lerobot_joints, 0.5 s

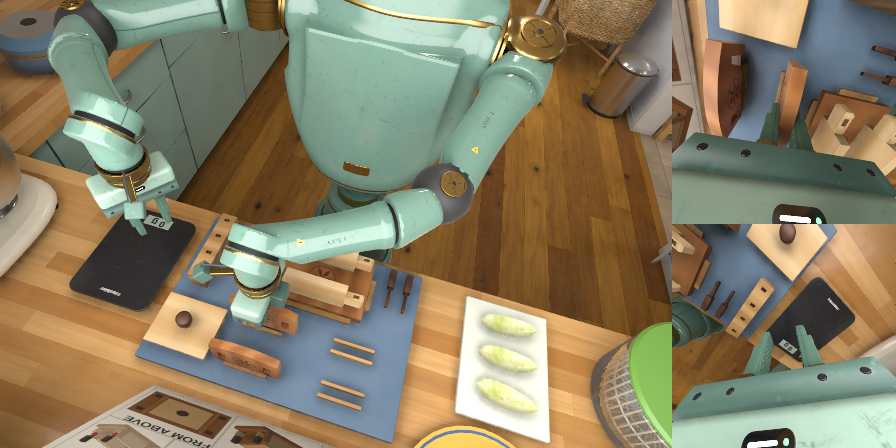R joints 83 56 -76 105 125 -118 34, 452 -290 188, 0 0 -100, 81 -59 0, 34. L joints 76 -10 -81 49 103 -106 2, 506 -73 83, 0 0 -100, -100 0 0, 14. Torso joints 429. Base. Camera 755 74 758, -58 -9 -81, -28 96 9
{"right_j1.pos": 82.6, "right_j2.pos": 55.8, "right_j3.pos": -76.5, "right_j4.pos": 104.7, "right_j5.pos": 125.1, "right_j6.pos": -117.9, "right_j7.pos": 33.6, "right_grip.pos": 31, "left_j1.pos": 76.1, "left_j2.pos": -10.4, "left_j3.pos": -81.0, "left_j4.pos": 48.7, "left_j5.pos": 102.8, "left_j6.pos": -106.1, "left_j7.pos": 1.8, "left_grip.pos": 12, "t1.pos": 428.8, "forward.pos": 0.0, "left.pos": 0.0, "turn_left.pos": 0.0}

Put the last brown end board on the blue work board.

{"right_j1.pos": 82.6, "right_j2.pos": 55.8, "right_j3.pos": -76.5, "right_j4.pos": 104.7, "right_j5.pos": 125.1, "right_j6.pos": -117.9, "right_j7.pos": 33.6, "right_grip.pos": 31, "left_j1.pos": 75.1, "left_j2.pos": -11.0, "left_j3.pos": -81.2, "left_j4.pos": 47.4, "left_j5.pos": 101.5, "left_j6.pos": -104.7, "left_j7.pos": 0.6, "left_grip.pos": 0, "t1.pos": 428.8, "forward.pos": 0.2, "left.pos": -0.2, "turn_left.pos": 0.0}
